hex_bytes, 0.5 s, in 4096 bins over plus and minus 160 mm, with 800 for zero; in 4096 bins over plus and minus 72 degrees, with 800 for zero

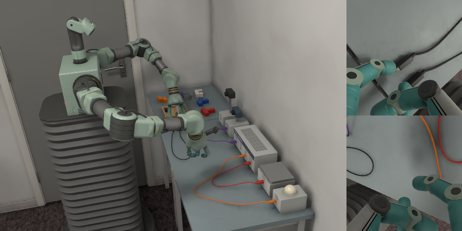R 46 893 1364, 8 89 46, -14 46 -87, 30, tips 0 28 102, 18 10 147, -18 10 147. L -41 985 1845, 11 88 -46, 20 -47 -86, 31, tips 0 -28 102, 19 -10 146, -18 -10 147. Base. Camera 1033, -3 46 89, 100 7 0

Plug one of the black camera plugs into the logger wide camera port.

802802800800800800C928008008008008008008008008007F880D916800800800C7E800800800800800800800800800800800800
